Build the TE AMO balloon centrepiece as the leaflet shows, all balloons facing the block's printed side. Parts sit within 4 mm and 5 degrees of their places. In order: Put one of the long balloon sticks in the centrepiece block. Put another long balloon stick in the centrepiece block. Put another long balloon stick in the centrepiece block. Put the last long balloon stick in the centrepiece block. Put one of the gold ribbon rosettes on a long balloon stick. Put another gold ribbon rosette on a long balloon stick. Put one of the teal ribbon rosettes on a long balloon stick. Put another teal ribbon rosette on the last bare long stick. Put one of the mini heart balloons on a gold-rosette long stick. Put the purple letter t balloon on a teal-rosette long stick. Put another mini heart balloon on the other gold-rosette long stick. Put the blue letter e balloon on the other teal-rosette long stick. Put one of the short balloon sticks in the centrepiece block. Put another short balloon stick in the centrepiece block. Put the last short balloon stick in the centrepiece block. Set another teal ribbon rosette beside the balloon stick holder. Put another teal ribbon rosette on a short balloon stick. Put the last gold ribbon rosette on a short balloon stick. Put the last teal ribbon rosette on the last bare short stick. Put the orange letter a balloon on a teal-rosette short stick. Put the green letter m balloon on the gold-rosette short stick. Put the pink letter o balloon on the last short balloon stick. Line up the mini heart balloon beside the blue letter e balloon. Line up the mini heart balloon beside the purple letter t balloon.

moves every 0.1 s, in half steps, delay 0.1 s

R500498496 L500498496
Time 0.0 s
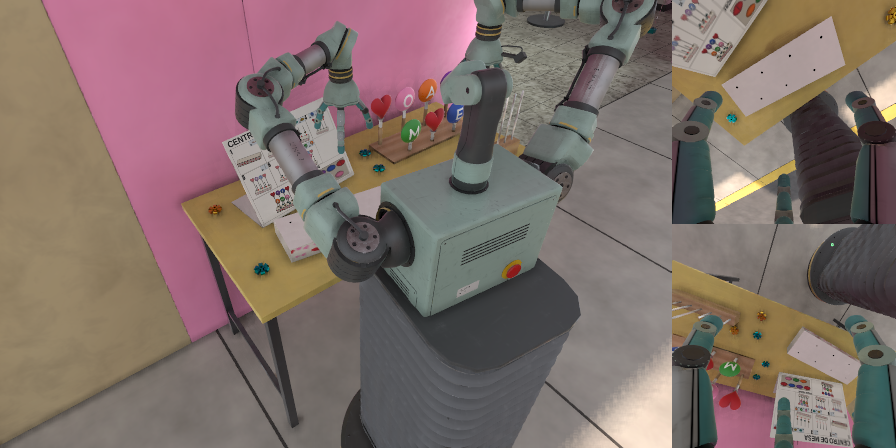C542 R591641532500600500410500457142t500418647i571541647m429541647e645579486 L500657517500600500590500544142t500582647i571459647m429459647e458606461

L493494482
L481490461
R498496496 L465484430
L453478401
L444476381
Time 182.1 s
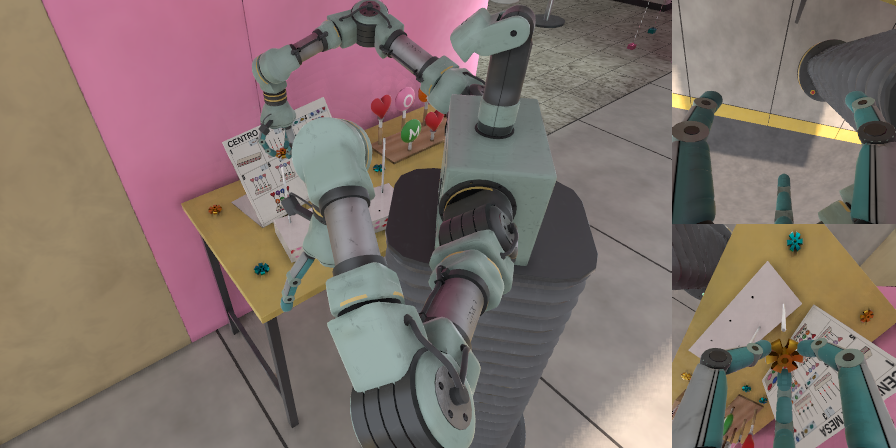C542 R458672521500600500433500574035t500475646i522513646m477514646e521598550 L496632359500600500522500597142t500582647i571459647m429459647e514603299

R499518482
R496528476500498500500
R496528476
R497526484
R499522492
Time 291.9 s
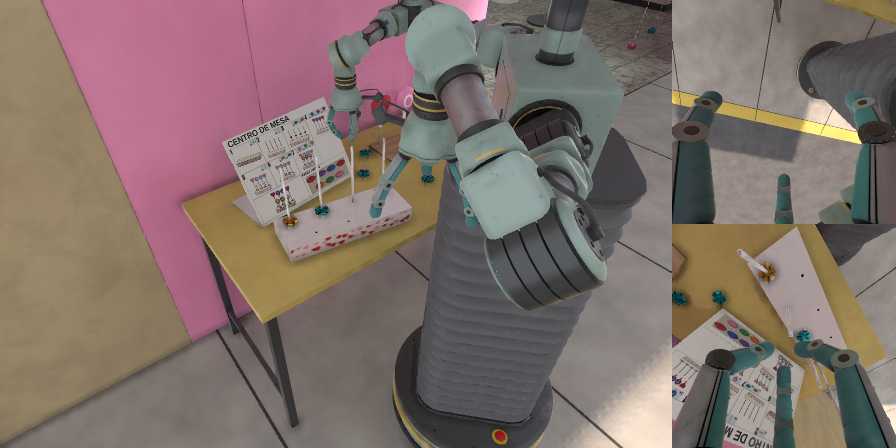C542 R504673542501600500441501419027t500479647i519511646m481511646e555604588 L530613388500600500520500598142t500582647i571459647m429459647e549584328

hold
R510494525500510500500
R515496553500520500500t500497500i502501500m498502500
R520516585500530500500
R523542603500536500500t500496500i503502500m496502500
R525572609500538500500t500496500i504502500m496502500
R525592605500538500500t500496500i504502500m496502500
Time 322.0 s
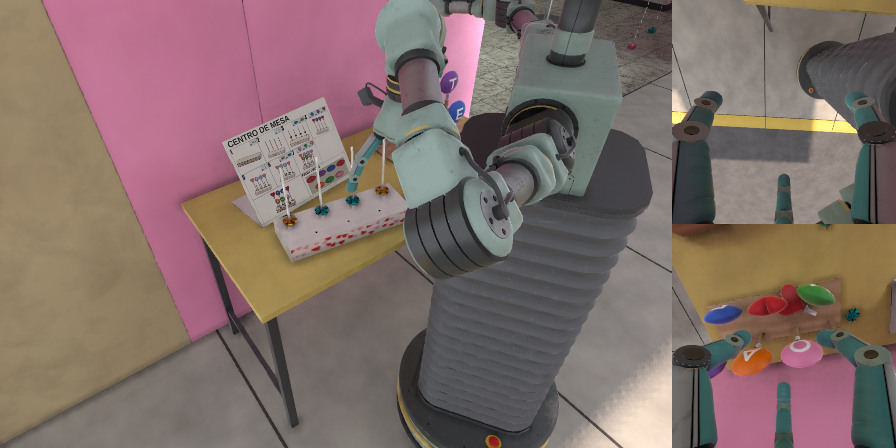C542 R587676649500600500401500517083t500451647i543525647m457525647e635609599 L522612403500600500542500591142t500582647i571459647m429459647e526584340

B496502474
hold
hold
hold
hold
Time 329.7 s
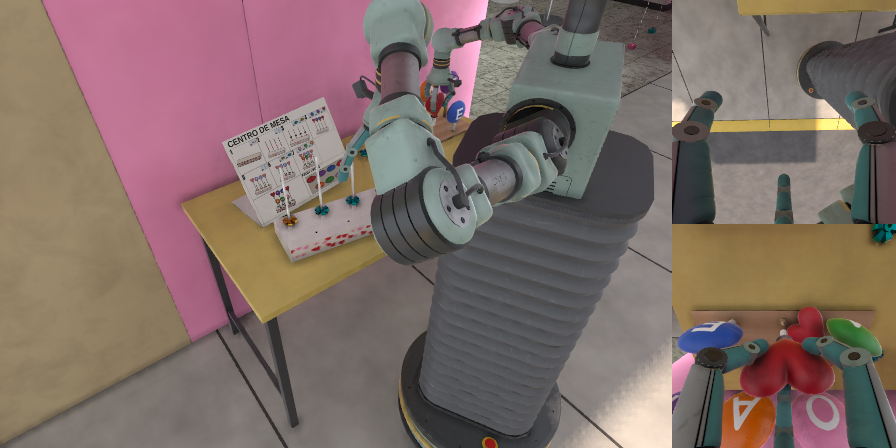C542 R591705645500600500400500493048t500471646i527517647m470517647e636619597 L520613406500600500546500589142t500582647i571459647m429459647e521584343

hold
hold
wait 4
R491476487500502500500
R480452475500504502500
R463424458500506502500
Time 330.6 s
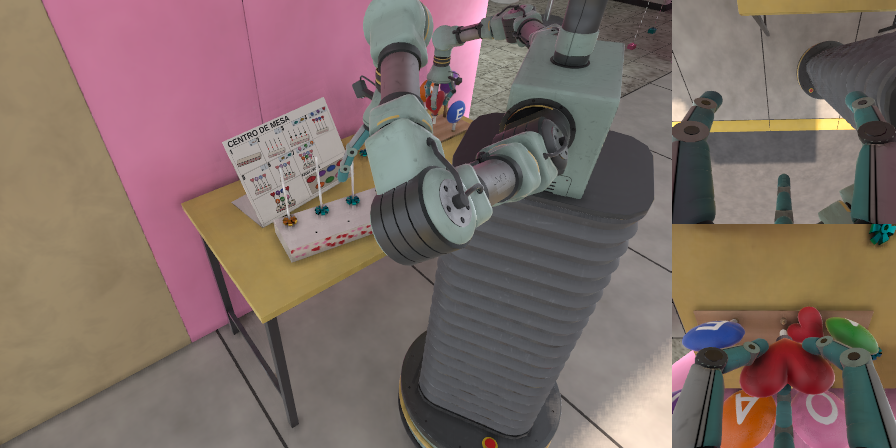C542 R591703645500600500400500493048t500471646i527517647m470517647e636619597 L519613407500600500546500589142t500582647i571459647m429459647e521584343

R450408445500506502500
R440404434500508500500
R431408426500510500500
R418424417500512500500e472470504
R408446412500512500500e456474505
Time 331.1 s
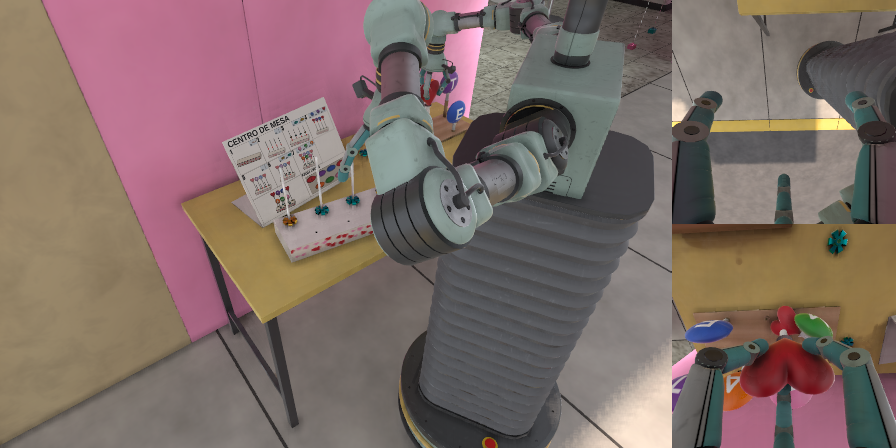C542 R581687634499600500400499498048t500471646i527517647m470517647e639612597 L520613406500600500546500589142t500582647i571459647m429459647e521584343

R402476412498514502500e436484506
R402504418498514502500e428496503
R413520431498512502500e426502501
R430524448500508500500t500502500i497499499m506497499
R458516469
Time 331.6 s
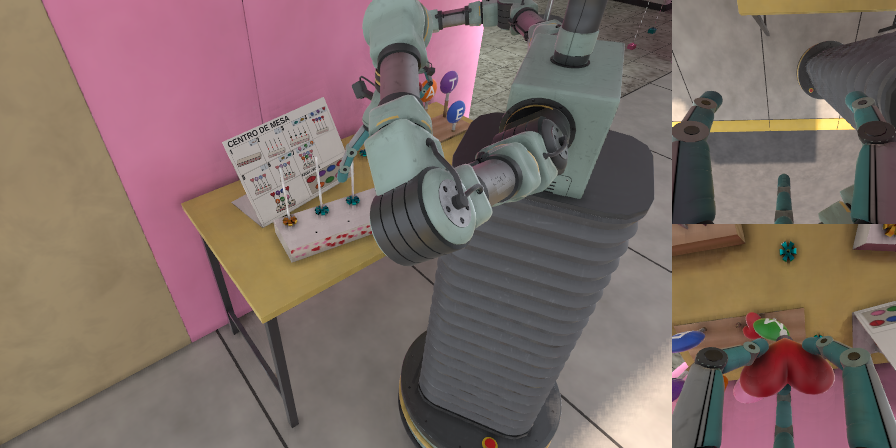C542 R559683617499600500400499508048t500471646i527517647m470517647e626609598 L519613406500600500546500589142t500582647i571459647m429459647e521584343

hold
R496502494
hold
R502498498500500502500
hold
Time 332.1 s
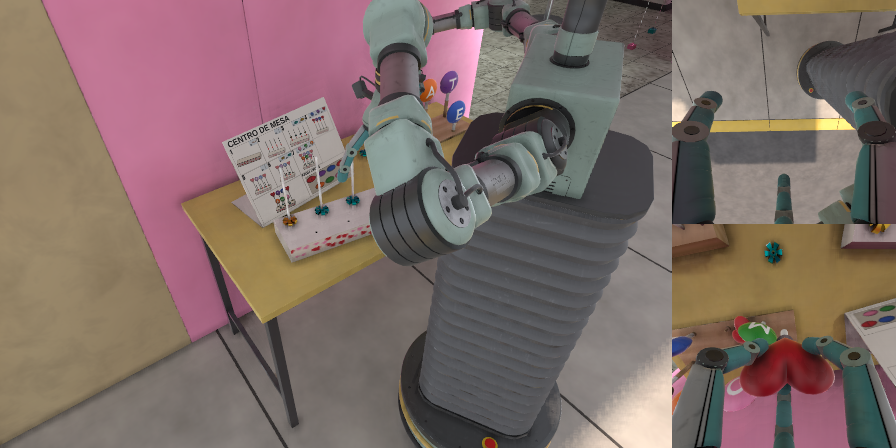C542 R555685615499600500400499509048t500471647i527516647m470517647e623610598 L519613406500600500546500589142t500582647i571459647m429459647e521584343

hold
L502498498
B501500504
B502499517
B505497535
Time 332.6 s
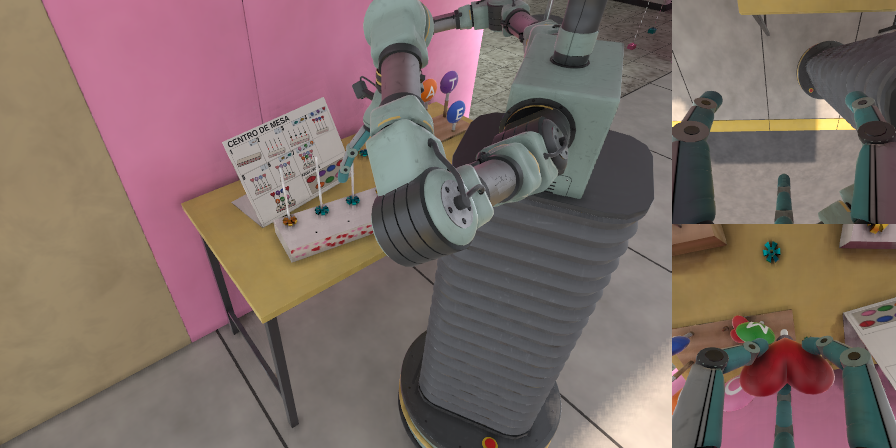C542 R554685614498600500400498509048t500471647i527516647m470517647e623610598 L520613406500600500545500589142t500582647i571459647m429459647e522584343

B507496551
B509495560
B509495562
B508496557
B507497546
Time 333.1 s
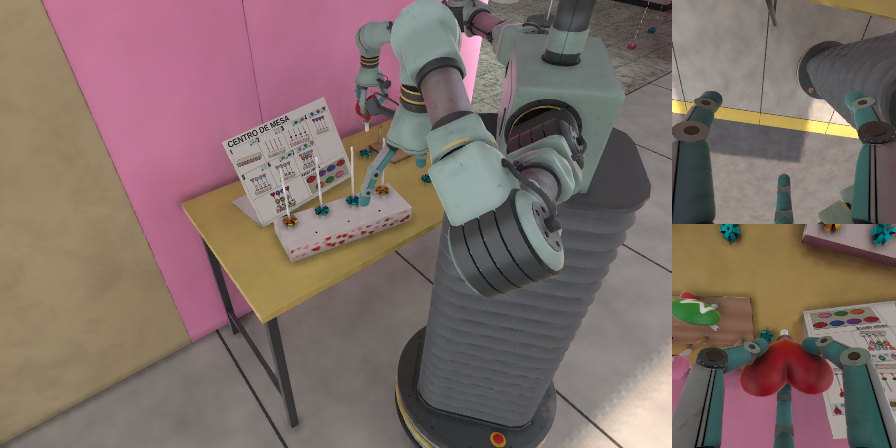C542 R520685603498600500401498488048t500471647i527516647m470517647e593610601 L528613392500600500527500596142t500582647i571459647m429459647e541584332

B504498530
B501499513
hold
hold
hold
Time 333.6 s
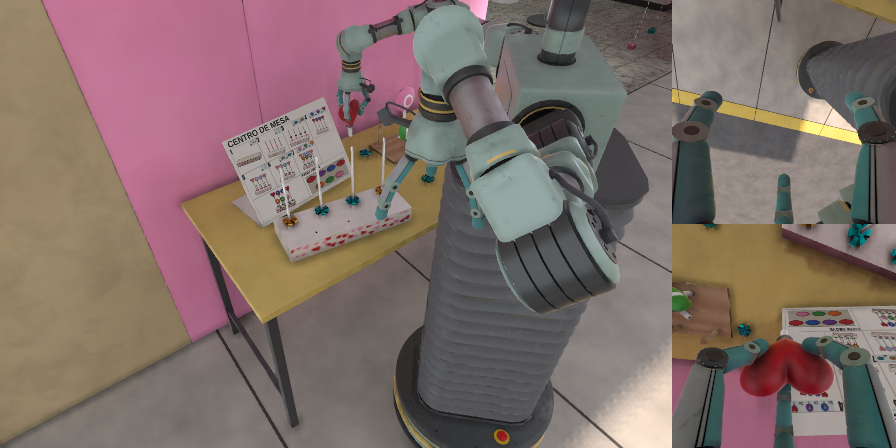C542 R508685597498600500402498481048t500471647i527516647m470517647e578610600 L533613387500600500519500598142t500582647i571459647m429459647e552584327

hold
hold
hold
hold
hold
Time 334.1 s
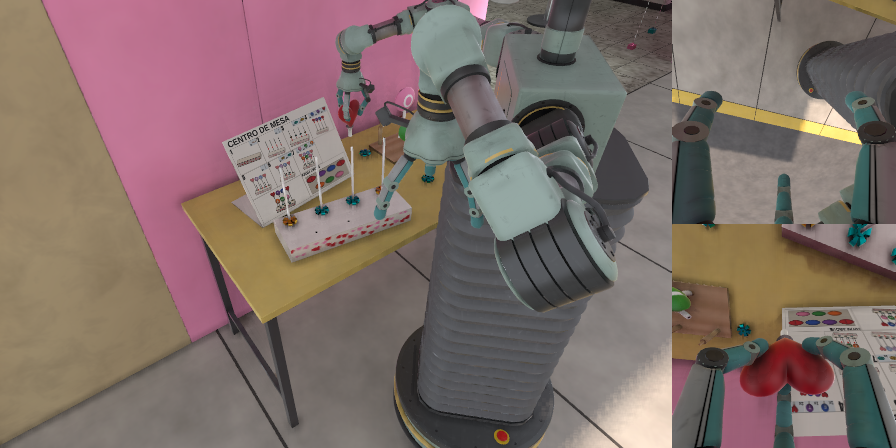C542 R508685597498600500402498481048t500471647i527516647m470517647e578610600 L532613387500600500519500598142t500582647i571459647m429459647e552584327

R491486479500502500500
R475474454500504500500
R455458423500506500500
R439448402500508500500
R431438392500510502500
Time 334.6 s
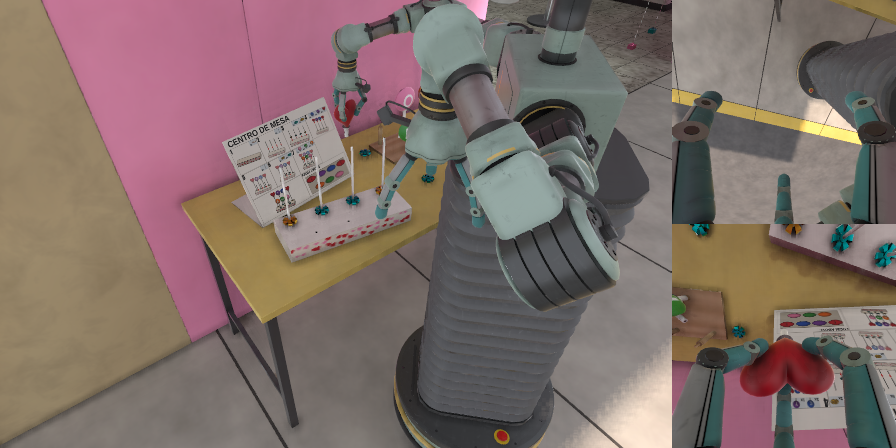C542 R502680587498600499401498484048t500471647i527516647m470517647e572607598 L532613387500600500519500598142t500582647i571459647m429459647e552584327

R427436389500512502500
R427434389500512502500
R427434389500512500500
R427434391500512500500
R425434393500512502500
